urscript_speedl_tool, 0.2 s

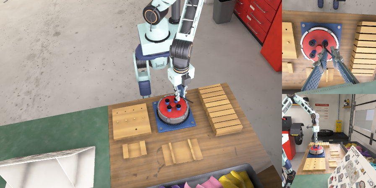R 89 763 586, 0 100 0, 90 0 43, 14. Base. Camera 903, -10 77 62, 99 13 0

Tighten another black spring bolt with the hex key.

speedl(in_tool([0.002, 0.005, 0.002, 0.01, -0.01, -1.07]), a=5)
rq_move(255)
set_base([0.000, 0.000, 0.00])
